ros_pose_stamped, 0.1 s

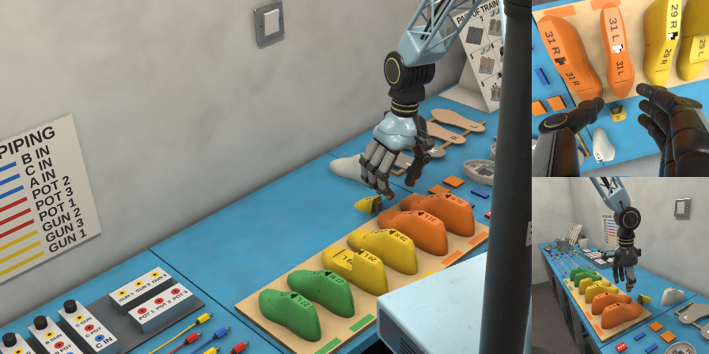R 652 -133 127, 1 11 -99, 1 99 11, 58, tips 0 -39 176, 30 34 178, 0 43 178, -30 44 178. Camera -557 700 1067, 78 -33 -53, -44 -89 -9
pose: {position: {x: 0.6516, y: -0.1326, z: 0.1267}, orientation: {x: 0.007, y: 0.998, z: 0.055, w: 0.006}}
gripper: {position: 0.0583}
thumb: {thumb_x: 0.0000, thumb_y: -0.0391, thumb_z: 0.1759}
index: {index_x: 0.0303, index_y: 0.0342, index_z: 0.1780}
middle: {middle_x: 0.0000, middle_y: 0.0425, middle_z: 0.1778}
ring: {ring_x: -0.0303, ring_y: 0.0444, ring_z: 0.1784}

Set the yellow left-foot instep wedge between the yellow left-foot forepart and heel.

pose: {position: {x: 0.7010, y: -0.1294, z: 0.1221}, orientation: {x: 0.001, y: 0.999, z: 0.045, w: 0.007}}
gripper: {position: 0.0585}
thumb: {thumb_x: 0.0000, thumb_y: -0.0390, thumb_z: 0.1758}
index: {index_x: 0.0303, index_y: 0.0343, index_z: 0.1779}
middle: {middle_x: 0.0000, middle_y: 0.0426, middle_z: 0.1778}
ring: {ring_x: -0.0303, ring_y: 0.0440, ring_z: 0.1785}
